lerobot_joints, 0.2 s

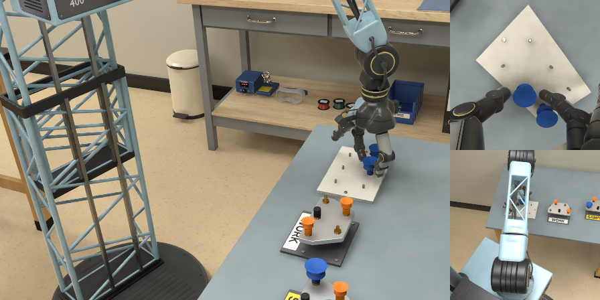R joints -25 75 10 82 -25 25 -104, 662 384 901, 0 0 -100, -91 42 0, 52, tips 0 -39 176, 30 124 157, 0 36 178, -30 124 157. Torso joints 852. Camera 1327 -689 1709, -64 57 -52, 70 71 -8
{"j1.pos": -25.4, "j2.pos": 75.1, "j3.pos": 10.5, "j4.pos": 82.3, "j5.pos": -24.9, "j6.pos": 25.1, "j7.pos": -104.1, "grip.pos": 34, "thumb_x.pos": 0.0, "thumb_y.pos": -38.6, "thumb_z.pos": 175.8, "index_x.pos": 30.3, "index_y.pos": 124.4, "index_z.pos": 157.1, "middle_x.pos": 0.0, "middle_y.pos": 36.5, "middle_z.pos": 177.9, "ring_x.pos": -30.3, "ring_y.pos": 124.3, "ring_z.pos": 157.3, "t1.pos": 852.1}

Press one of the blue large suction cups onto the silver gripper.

{"j1.pos": -25.3, "j2.pos": 75.4, "j3.pos": 10.4, "j4.pos": 82.1, "j5.pos": -25.0, "j6.pos": 24.9, "j7.pos": -104.1, "grip.pos": 34, "thumb_x.pos": 0.0, "thumb_y.pos": -38.4, "thumb_z.pos": 175.7, "index_x.pos": 30.3, "index_y.pos": 124.5, "index_z.pos": 157.0, "middle_x.pos": 0.0, "middle_y.pos": 36.6, "middle_z.pos": 177.8, "ring_x.pos": -30.3, "ring_y.pos": 124.3, "ring_z.pos": 157.3, "t1.pos": 852.1}
